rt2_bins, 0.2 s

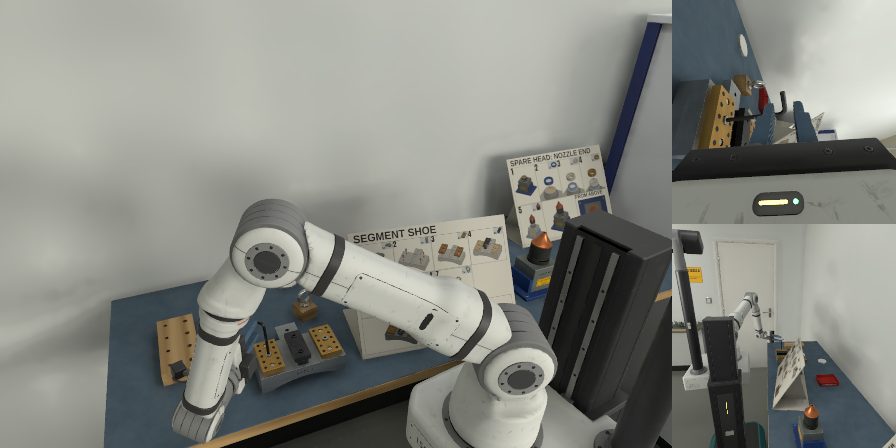R 352 -399 147, -67 -74 -2, -1 -1 100, 22. Base. Camera 543 343 806, -41 -78 -47, -88 47 0

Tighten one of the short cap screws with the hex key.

0 130 136 130 134 122 128 203 128 128 128
